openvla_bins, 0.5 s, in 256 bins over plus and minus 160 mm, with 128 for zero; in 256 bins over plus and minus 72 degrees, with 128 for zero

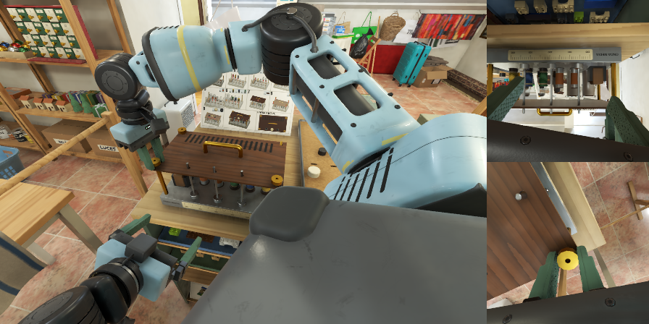R -225 -3 516, 0 76 65, -46 58 -67, 25. L -151 145 418, 21 -21 96, -92 -37 12, 110. Base. Head -55 40. Camera 1334, 0 -77 -64

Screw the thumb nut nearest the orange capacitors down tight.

129 128 128 128 186 177 52 128 128 128 128 128 128 255 128 128 128 128 128
